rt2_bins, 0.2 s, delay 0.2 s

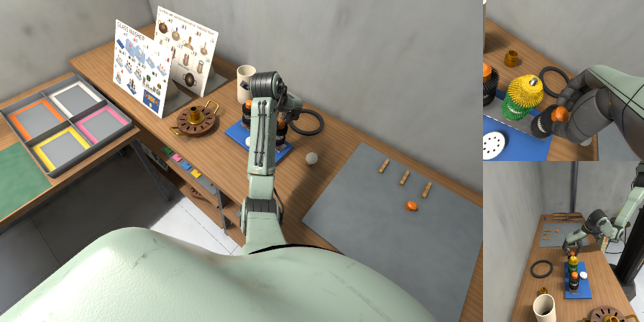R 621 335 158, 0 0 -100, 99 -13 0, 29, tips 19 33 148, 31 81 149, 8 81 149, -14 49 74. Base. Camera 83 48 767, 42 38 -82, 67 -74 0

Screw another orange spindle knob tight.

0 128 128 128 128 128 196 181 128 127 128 128 128 128 128 128 128 128 128 130 128 128 128
